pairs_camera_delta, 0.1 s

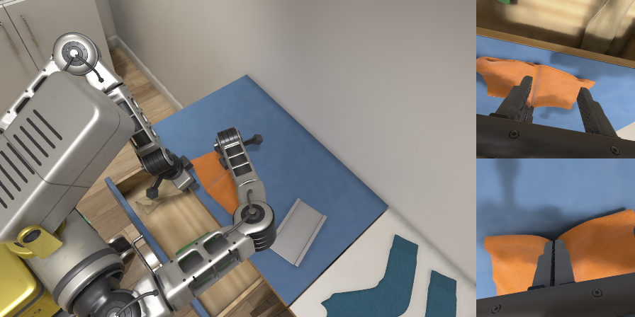R -5 29 1085, 9 38 92, 62 70 -35, 2. L -149 60 1000, 23 26 94, -62 -70 35, 60. Base. Camera 1789, 11 -52 -85

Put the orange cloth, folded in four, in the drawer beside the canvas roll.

R: position x=-3 y=-4 z=-12 rotation rx=+2.2 ry=+2.4 rz=-1.2 grip=-2 | L: position x=+0 y=+0 z=+0 | base forward=+0 left=+0 turn_left=+0.0
